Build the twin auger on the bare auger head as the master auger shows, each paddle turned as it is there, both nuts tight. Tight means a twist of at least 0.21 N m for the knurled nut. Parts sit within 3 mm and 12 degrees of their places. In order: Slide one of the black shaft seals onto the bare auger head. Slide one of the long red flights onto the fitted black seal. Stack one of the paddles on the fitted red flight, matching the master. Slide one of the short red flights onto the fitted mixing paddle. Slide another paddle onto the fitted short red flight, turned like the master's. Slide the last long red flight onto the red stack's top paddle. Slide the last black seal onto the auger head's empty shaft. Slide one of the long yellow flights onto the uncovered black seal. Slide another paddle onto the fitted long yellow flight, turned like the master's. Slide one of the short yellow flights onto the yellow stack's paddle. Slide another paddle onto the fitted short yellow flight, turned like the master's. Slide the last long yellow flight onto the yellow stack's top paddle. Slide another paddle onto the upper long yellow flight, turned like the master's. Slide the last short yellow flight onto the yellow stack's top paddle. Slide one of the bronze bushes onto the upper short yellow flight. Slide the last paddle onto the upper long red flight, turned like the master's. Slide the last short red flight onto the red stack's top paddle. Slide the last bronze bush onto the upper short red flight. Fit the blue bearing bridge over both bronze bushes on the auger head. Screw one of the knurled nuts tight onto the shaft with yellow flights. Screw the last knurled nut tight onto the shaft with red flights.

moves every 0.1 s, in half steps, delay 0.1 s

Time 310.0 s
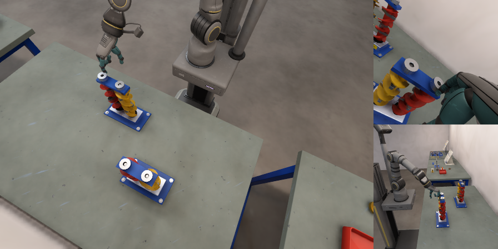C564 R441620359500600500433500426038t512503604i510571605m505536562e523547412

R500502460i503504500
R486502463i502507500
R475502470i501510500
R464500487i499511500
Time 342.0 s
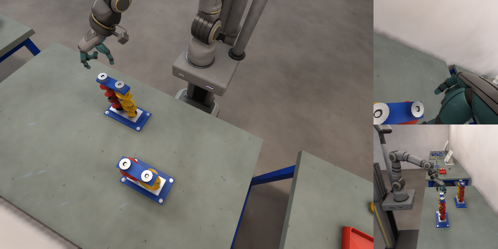C564 R438603351500600499407499463040t513503605i513575605m505537562e524547412

R544446518501478498500
R526470509
hold
hold
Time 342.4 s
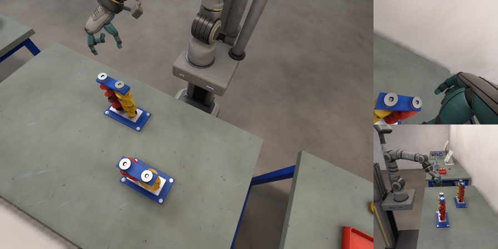C564 R445594354500600499412500453040t513503605i513575605m505537562e528547418

hold
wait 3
R497502501
hold
hold
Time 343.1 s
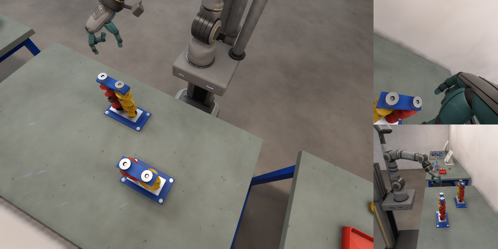C564 R445594354500600500412500452040t513503605i513575605m505537562e528547418

hold
R499500497
hold
hold
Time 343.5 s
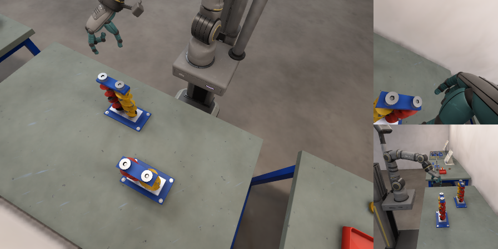C564 R445594354500600500412500452040t513503605i513575605m505537562e528547418

hold
hold
hold
hold
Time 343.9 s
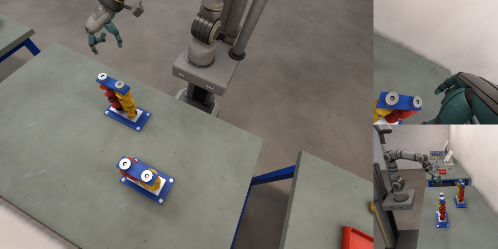C564 R445594354500600500412500452040t513503605i513575605m505537562e528547418

done
